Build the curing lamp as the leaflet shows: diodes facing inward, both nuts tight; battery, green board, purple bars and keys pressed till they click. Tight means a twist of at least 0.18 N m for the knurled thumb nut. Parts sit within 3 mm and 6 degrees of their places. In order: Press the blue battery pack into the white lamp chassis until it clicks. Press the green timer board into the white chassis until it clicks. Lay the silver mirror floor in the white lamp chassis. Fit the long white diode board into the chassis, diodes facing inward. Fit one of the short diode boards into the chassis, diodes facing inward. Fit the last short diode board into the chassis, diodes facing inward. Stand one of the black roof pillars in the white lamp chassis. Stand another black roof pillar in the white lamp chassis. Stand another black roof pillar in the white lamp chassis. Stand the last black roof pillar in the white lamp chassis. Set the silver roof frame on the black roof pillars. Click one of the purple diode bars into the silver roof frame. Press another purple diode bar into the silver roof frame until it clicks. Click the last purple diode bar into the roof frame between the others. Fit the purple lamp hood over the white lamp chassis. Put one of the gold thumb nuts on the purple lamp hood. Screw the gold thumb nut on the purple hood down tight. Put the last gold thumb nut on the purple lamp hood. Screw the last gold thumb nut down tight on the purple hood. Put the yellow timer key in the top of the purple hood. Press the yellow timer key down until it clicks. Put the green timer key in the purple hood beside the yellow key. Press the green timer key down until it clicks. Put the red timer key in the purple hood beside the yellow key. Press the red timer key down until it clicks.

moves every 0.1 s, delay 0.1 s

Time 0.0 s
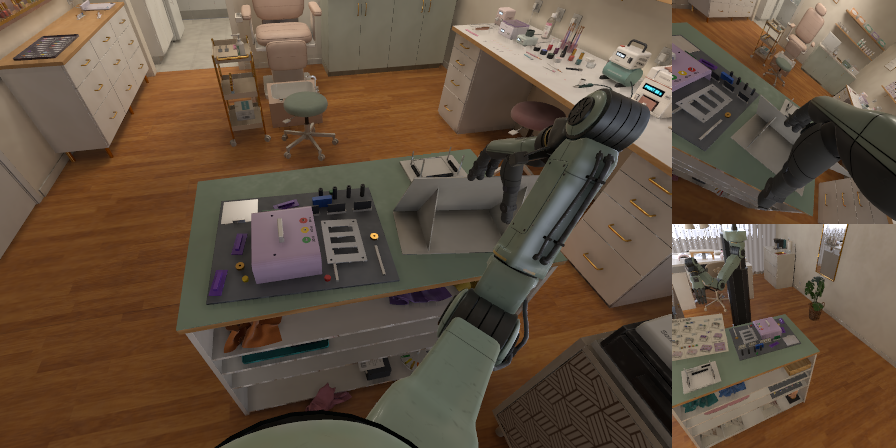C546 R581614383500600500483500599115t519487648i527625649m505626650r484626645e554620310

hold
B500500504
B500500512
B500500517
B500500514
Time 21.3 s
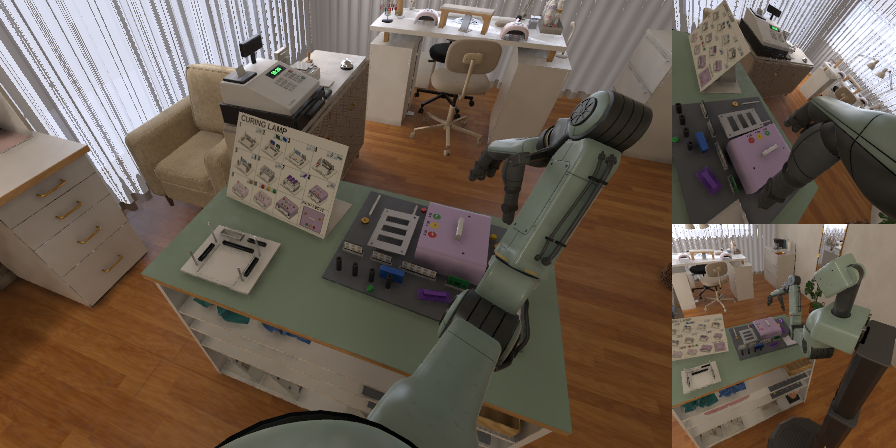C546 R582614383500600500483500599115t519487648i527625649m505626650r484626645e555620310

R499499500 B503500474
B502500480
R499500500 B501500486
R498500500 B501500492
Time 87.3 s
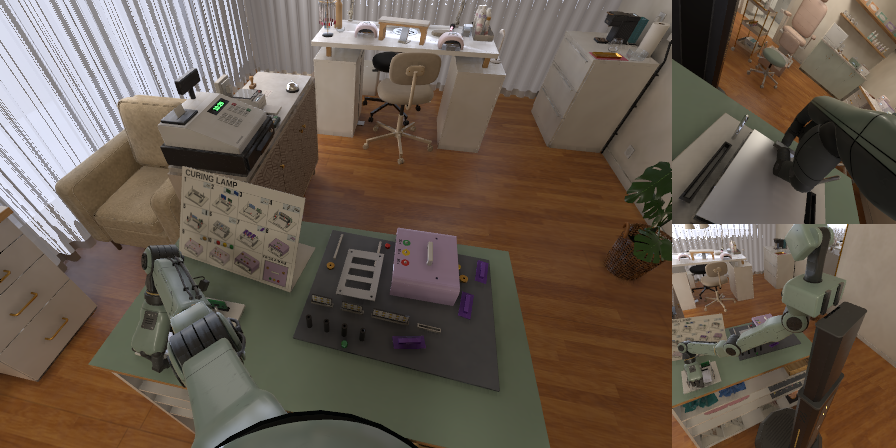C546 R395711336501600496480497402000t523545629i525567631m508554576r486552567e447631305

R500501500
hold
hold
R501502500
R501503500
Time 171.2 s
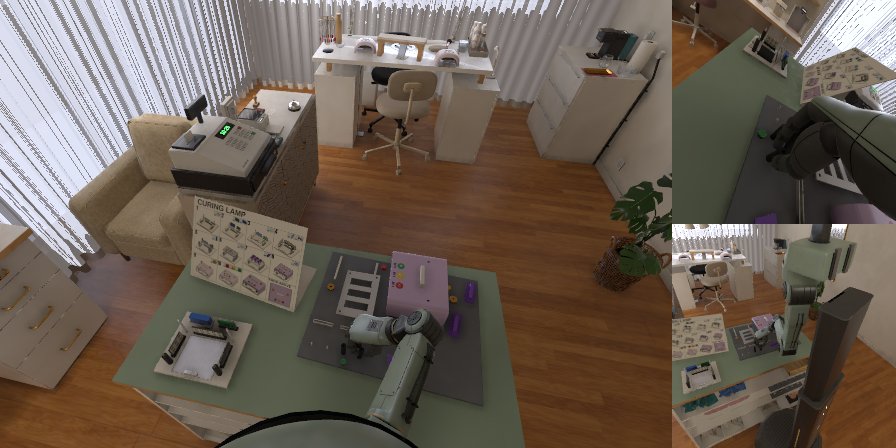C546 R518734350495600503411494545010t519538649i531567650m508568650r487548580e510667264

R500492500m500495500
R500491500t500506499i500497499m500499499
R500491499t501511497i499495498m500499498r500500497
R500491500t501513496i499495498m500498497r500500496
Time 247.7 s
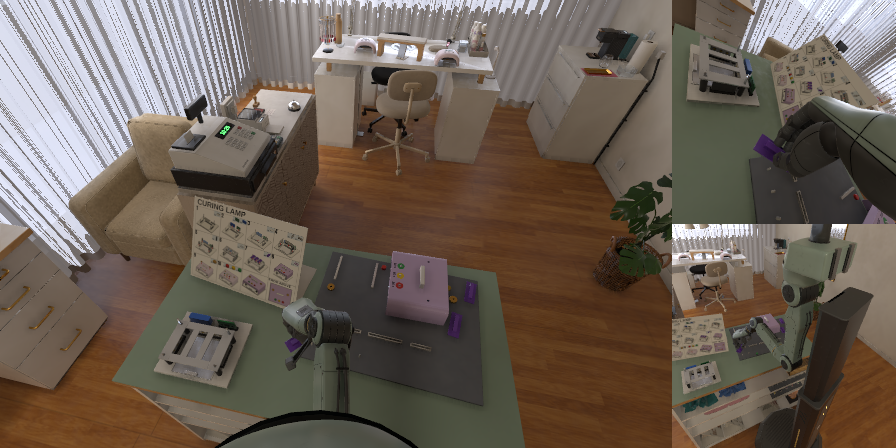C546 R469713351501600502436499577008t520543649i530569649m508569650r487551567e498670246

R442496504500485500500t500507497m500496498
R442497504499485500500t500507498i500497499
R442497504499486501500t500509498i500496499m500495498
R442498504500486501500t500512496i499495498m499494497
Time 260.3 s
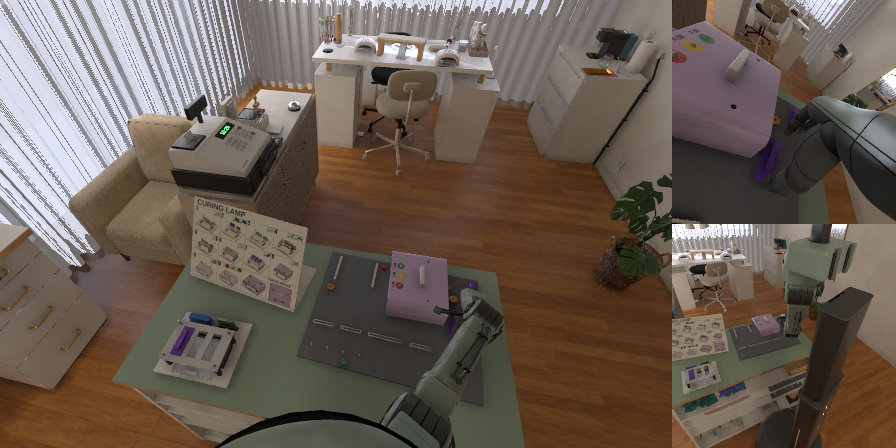C546 R596734375501600502544498590051t520508649i520604650m508553589r487548580e531656282

hold
R499506501
R499511501
R499512501
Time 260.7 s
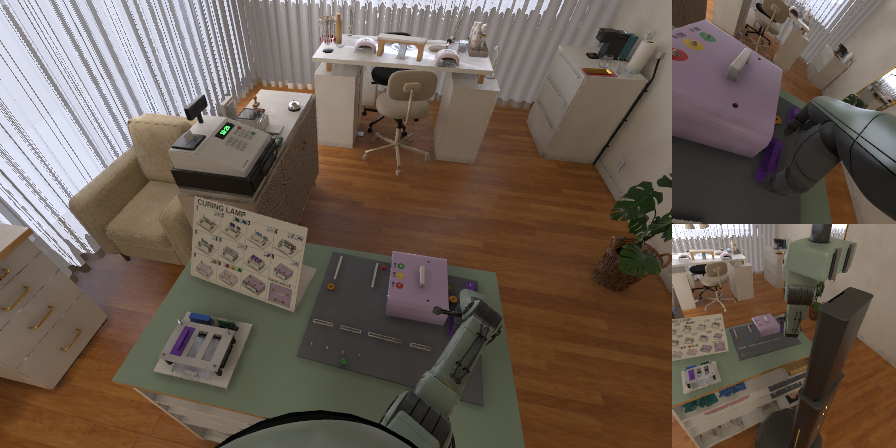C546 R595736375501600502544498590051t520508649i520604650m508553589r487548580e532656282

R499511500
R499508500
R500505500
hold
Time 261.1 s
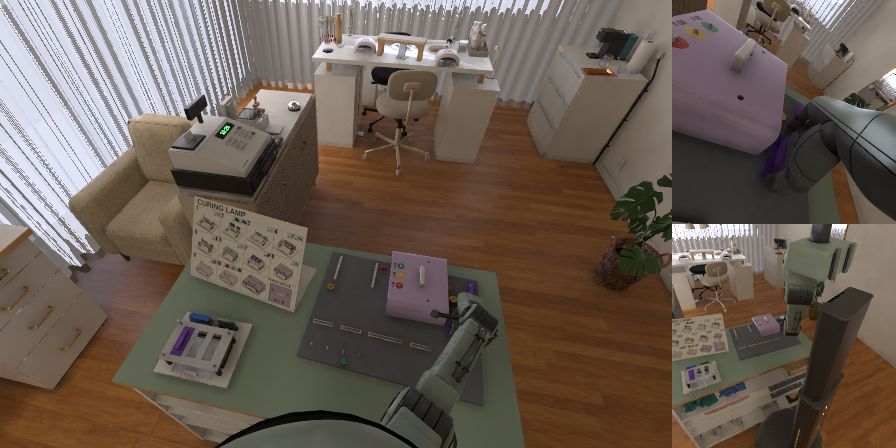C546 R595740375501600502544498590051t520508649i520604650m508553589r487548580e533655284

hold
hold
Rt500505500i500496500
R500500500t500508500i500492500
Rt500511500i500489500
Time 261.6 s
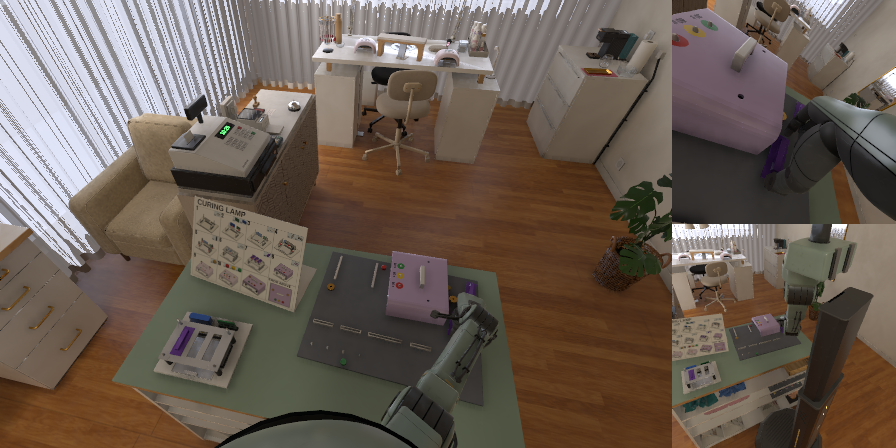C546 R595740375501600502544498590046t520512649i520600650m508553589r487548580e533655284

R500500500t500511500i500489500
Rt500502500i500498500
Rt501509499i501491499m500500498r500500498
Rt501518498i502483498m500500496r500500496
Rt502523496i503478496
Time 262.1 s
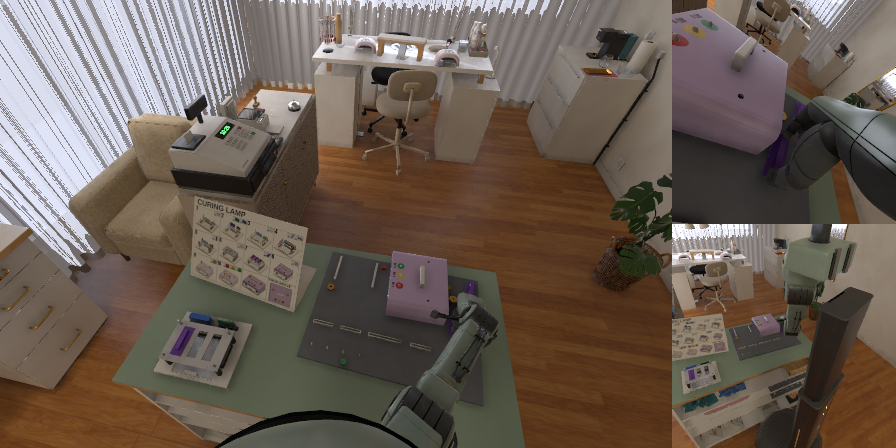C546 R595740375501600502544498590037t519517649i520594650m508553588r487548578e533655284

Rm500500496r500500496
Rt502526495i502477496m500500496r500500497
Rm500500496r500500497
Rm500500496r500501497
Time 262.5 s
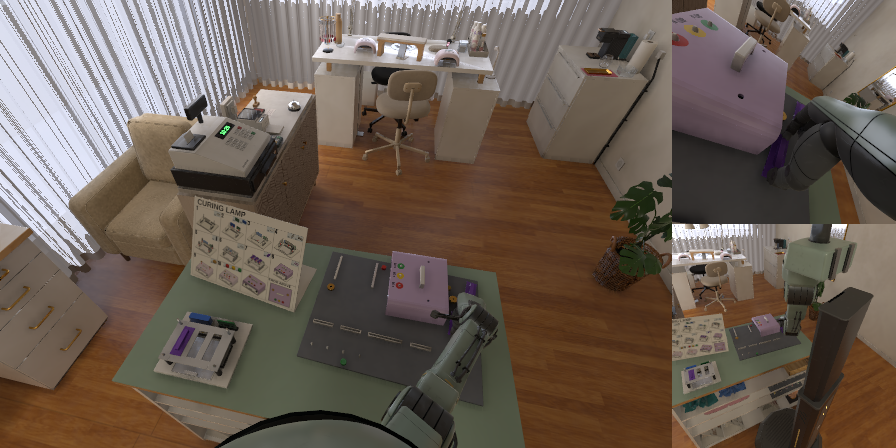C546 R595740375501600502544498590037t519517649i520593650m508553582r487548574e533655284

R500499500m500500496r500501497
R500496500
R500493500t503526495m500500497r500501497
R500491500
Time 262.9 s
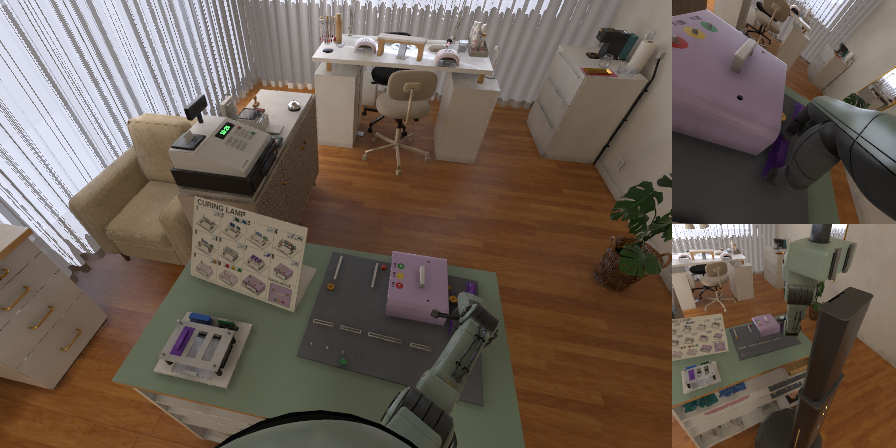C546 R595739375501600502544498590037t519517649i519593650m508553578r487550570e532655283

R500492500m500501497r500501498
Rr500501498
hold
hold
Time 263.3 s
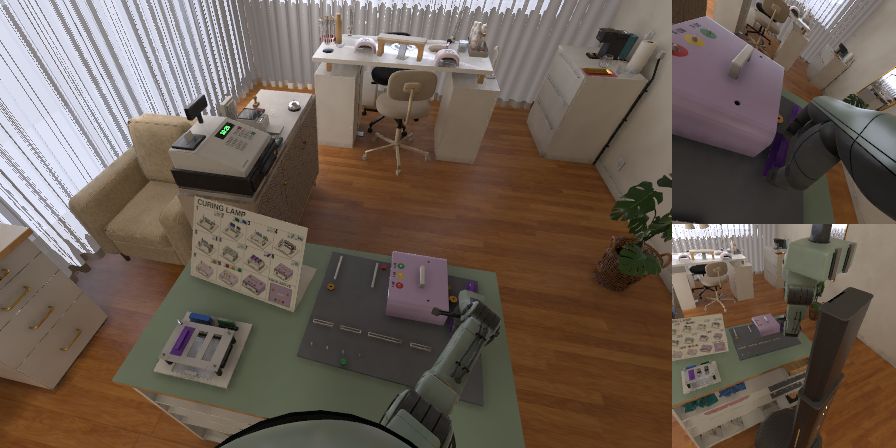C546 R595737375501600502544498590037t519517649i519593650m508554576r487551568e532655283

R499494500
R499486500
R499476499
R498468499
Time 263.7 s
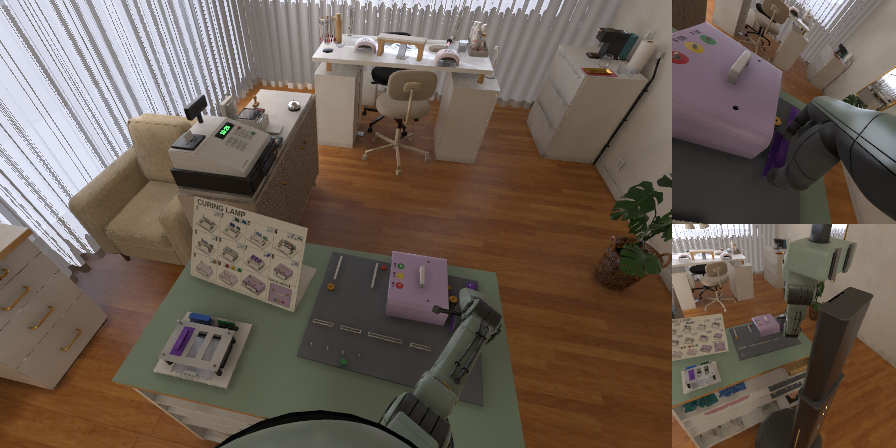C546 R595731375501600502544498590037t519517649i519593650m508554575r487551567e530657281

R496461499
R493458499
R489464499
R483476498499499501500
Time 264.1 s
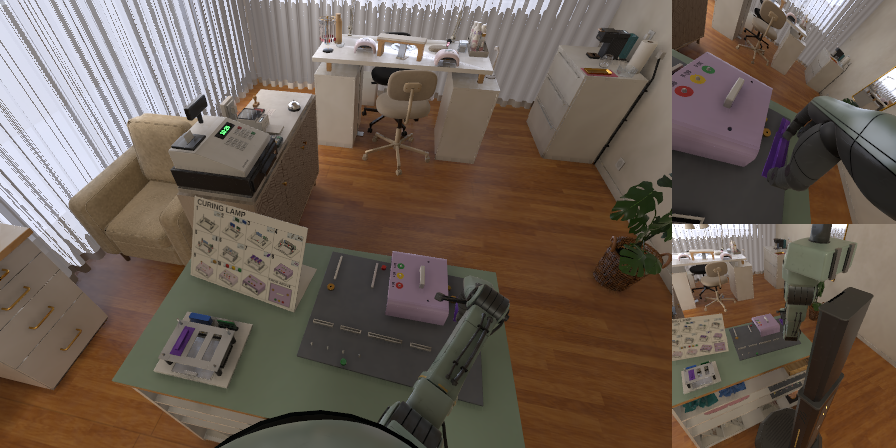C546 R592714375502600502544497590037t519517649i519593650m508554575r487551567e527659278

R474488497
R464496496500499501500
R453500494500498501500t504526495r500501500
R445500493
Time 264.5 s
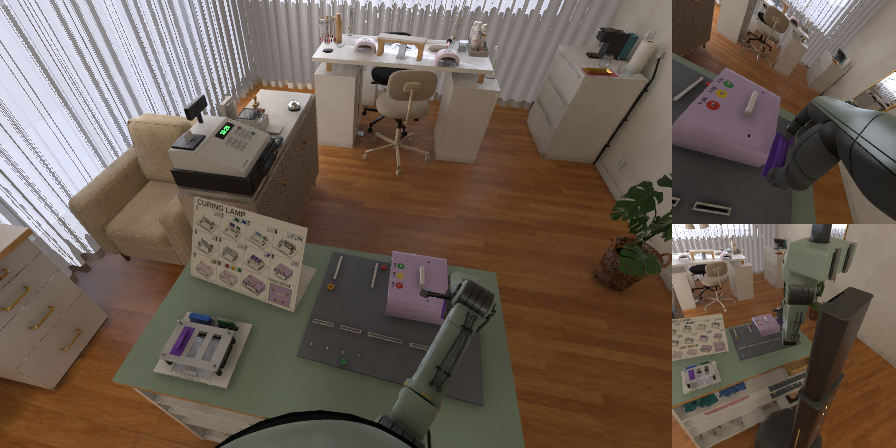C546 R576711373501600502543498590037t519517649i519593650m508554575r487551567e518663272

R440500492499498500500
R438501492499498501500
R438501492500498501500
R438501492500498501500
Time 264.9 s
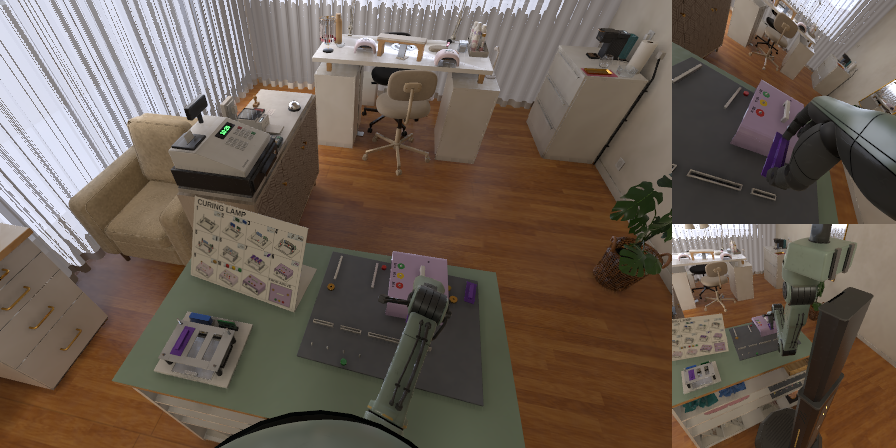C546 R550711369501600502540498591037t520517649i519593650m508554575r487552567e506668261

R438500492499498501500
R438500492499498501500
R437500492500498501500
R437501492500498501500
